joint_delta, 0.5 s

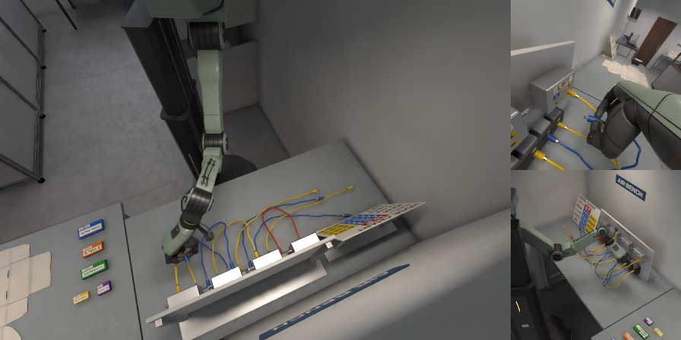R joints 86 34 87 -27 -89 62, 52 -705 1067, 13 -26 -96, -87 -50 2, 0, tips 23 44 128, 24 69 130, 8 54 76, -14 52 67. Torso joints 739. Base. Camera 321 -830 1968, -5 48 -87, 100 7 -1

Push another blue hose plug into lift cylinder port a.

R478564356460549583500t501520489i504481488m500500500r500499500 B500500500
